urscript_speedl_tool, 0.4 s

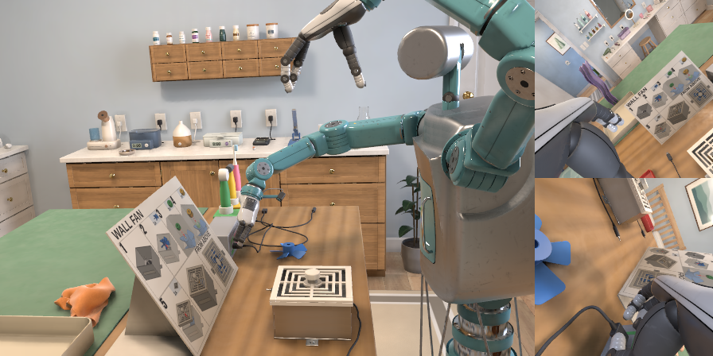R -108 541 1377, -36 93 2, -9 -2 -100, 12, tips 17 28 107, 17 66 108, 7 43 73. L 93 64 884, 0 100 0, 99 0 -14, 96, tips 15 12 123, 21 -106 124, 4 -106 125. Base. Camera 580, -1 25 97, 100 5 0

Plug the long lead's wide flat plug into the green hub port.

speedl(in_tool([0.056, 0.110, -0.108, 0.04, 0.16, 0.07]), a=5) # right
rq_move(220) # right
set_thumb([0.000, 0.000, 0.000]) # right
set_index([0.000, 0.000, 0.000]) # right
set_middle([0.000, -0.001, 0.004]) # right
speedl(in_tool([0.000, 0.000, 0.000, 0.00, 0.00, 0.00]), a=5) # left
rq_move(0) # left
set_thumb([0.000, 0.000, 0.000]) # left
set_index([0.000, 0.000, 0.000]) # left
set_middle([0.000, 0.000, 0.000]) # left
set_base([0.000, 0.000, 0.000])
